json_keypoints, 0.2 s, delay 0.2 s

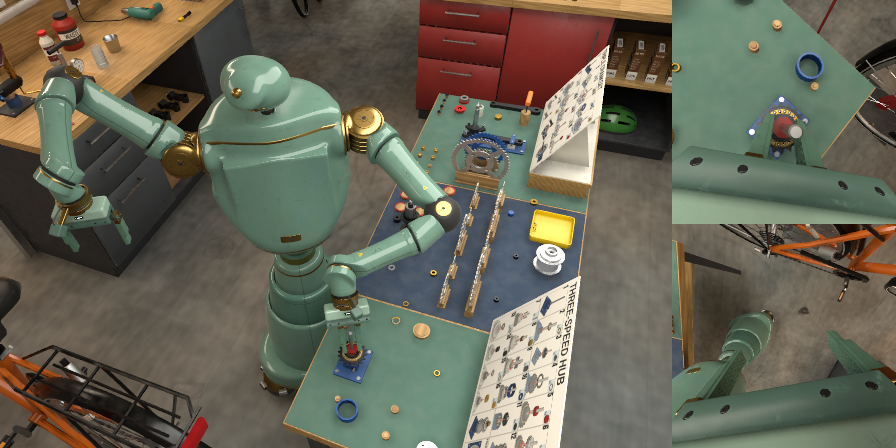R 305 -420 1271, 0 0 -100, 0 -100 0, 110. L 484 125 941, 50 0 -87, 1 -100 0, 27. Base. Camera 1167 89 2143, -68 3 -73, 13 99 -8
{"right": {"points": [305.4, -419.9, 1390.8, 305.3, -354.8, 1270.8, 305.7, -484.8, 1270.8]}, "left": {"points": [424.6, 124.8, 1045.0, 484.6, 102.1, 941.0, 484.1, 148.8, 941.0]}, "base": [0.0, 0.0, 0.000]}

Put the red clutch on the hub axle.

{"right": {"points": [305.7, -419.7, 1390.7, 305.6, -354.7, 1270.7, 306.0, -484.7, 1270.7]}, "left": {"points": [424.9, 124.5, 1044.6, 485.1, 94.5, 940.5, 484.3, 156.1, 940.6]}}
